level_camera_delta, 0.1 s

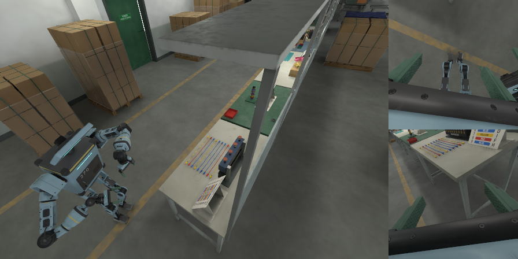R -712 1277 600, 86 31 39, 41 0 -91, 110. L -628 1140 741, 0 100 0, -41 0 -91, 110. Base. Camera 2272, -5 69 72, 100 7 0

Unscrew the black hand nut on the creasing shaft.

R500500501 L500500501500500500500 B507530496
